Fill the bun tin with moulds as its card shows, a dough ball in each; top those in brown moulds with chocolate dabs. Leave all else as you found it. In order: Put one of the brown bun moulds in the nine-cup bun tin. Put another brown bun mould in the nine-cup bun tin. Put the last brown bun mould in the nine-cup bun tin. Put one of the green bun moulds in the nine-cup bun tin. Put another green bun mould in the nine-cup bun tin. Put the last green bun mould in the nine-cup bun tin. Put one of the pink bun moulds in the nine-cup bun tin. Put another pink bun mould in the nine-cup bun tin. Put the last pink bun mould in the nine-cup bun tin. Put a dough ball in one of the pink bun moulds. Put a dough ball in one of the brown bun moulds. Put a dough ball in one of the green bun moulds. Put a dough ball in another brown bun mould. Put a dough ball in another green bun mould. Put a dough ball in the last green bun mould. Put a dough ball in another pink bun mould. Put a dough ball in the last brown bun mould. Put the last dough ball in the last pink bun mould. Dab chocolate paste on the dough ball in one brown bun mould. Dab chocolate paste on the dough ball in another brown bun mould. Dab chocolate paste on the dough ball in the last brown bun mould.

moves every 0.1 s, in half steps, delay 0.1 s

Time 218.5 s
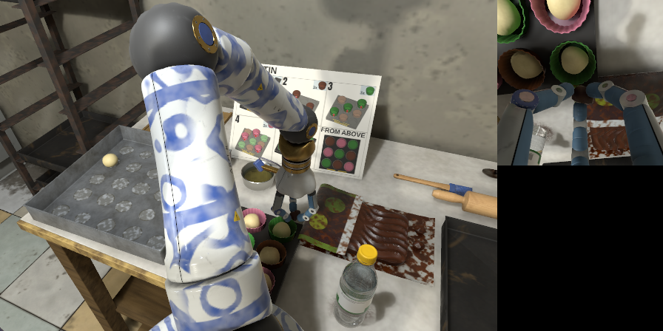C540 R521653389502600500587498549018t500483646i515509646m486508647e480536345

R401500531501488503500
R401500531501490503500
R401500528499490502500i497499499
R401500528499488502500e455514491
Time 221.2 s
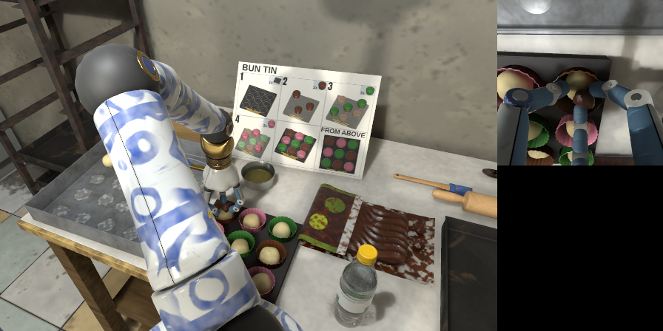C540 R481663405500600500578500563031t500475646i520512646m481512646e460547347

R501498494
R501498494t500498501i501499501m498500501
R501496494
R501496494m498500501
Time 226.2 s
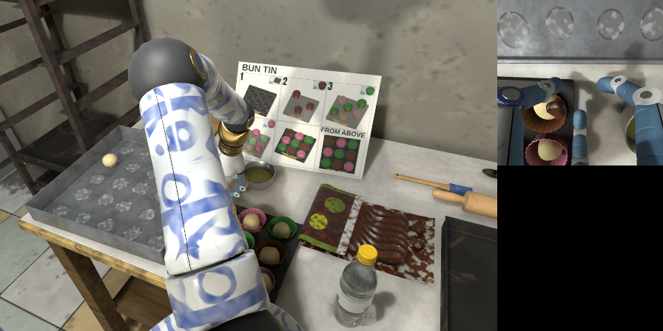C540 R479660419477597508576512563048t500468647i528516647m472516647e474548354

R500466500
R500466500
R500480500
R500492500
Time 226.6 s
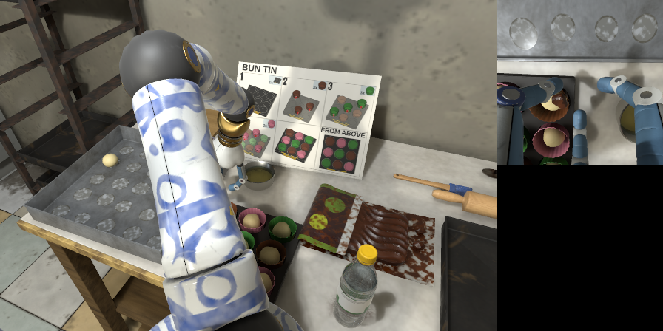C540 R479653419477597508576512563048t500468647i528516647m472516647e473545351

hold
hold
R524500492501500498500t500503500i497498500m503499500
R551500483500500496500t500503499i496498499m504498499
R575498475498500495500t500511496i486492495m514492495
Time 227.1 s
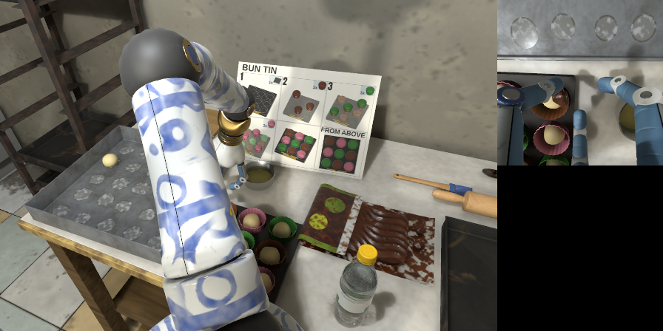C540 R480653418478597509576512563047t500469647i527516647m473516647e474544351

R593500471499500493500t500501500i499499500m501499500
R602500466500500491500t500507498i492495497m508495497
R603500465498500490500t500497502i505503502m495503502e530494502
R602500466497500492500e529498504
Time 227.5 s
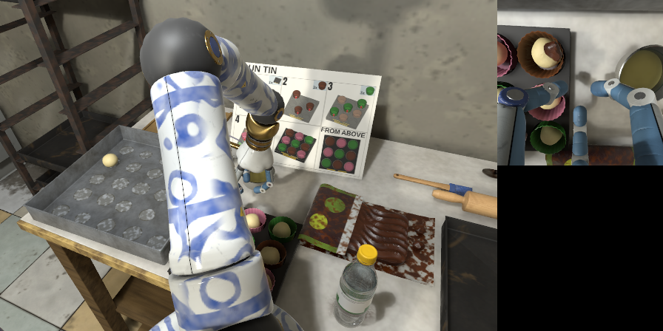C540 R500653412483598508577508563032t500475645i520512645m480512645e481541350

R607500466497500492500
R607500466498500490500m498501501
R604500467498500490500
R602500466498502490500
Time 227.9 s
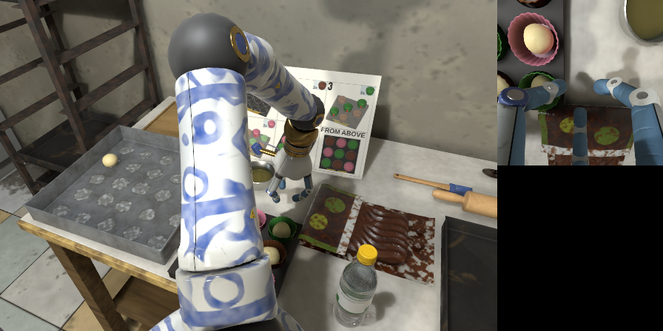C540 R523653405489599507577504563039t500473646i524514646m476514646e489540351

R603500465498502490500e539506506
R605498466497500492500e538510508
R604500467497500492500
R605500466498500490500
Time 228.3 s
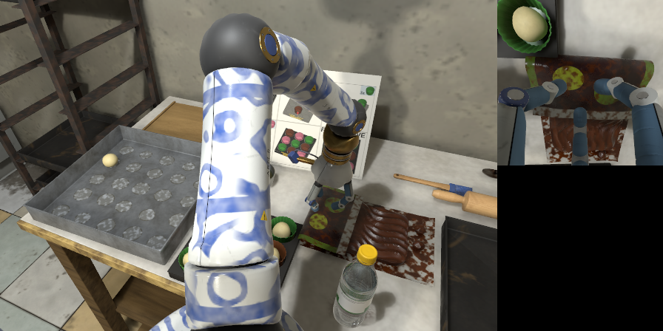C540 R546653397495600506578500563039t500473646i524514646m476514646e499541352

R603500465500500491500
R602500466500502491500
R604500467498502490500
R604498467498500490500e547522504
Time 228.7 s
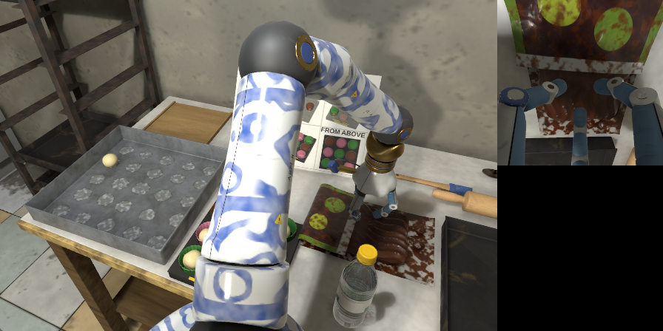C540 R569653390501600505578496563039t500473646i524514646m476514646e510544353

R602502466498500490500e550526503
R599510467500502491500e553530502
R590522469500502491500e553532502
R557534480
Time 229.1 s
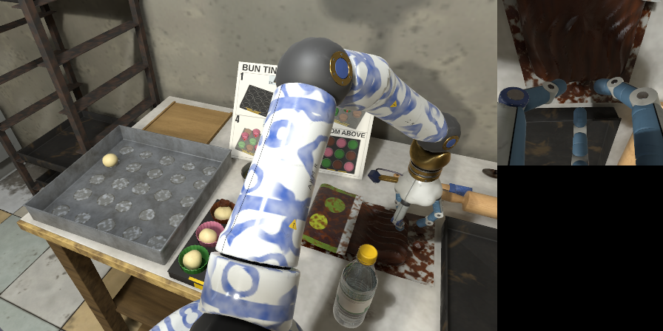C540 R591654383507600504578492562039t500473646i524514646m476514646e522550354

R527538491
R508526497
hold
hold
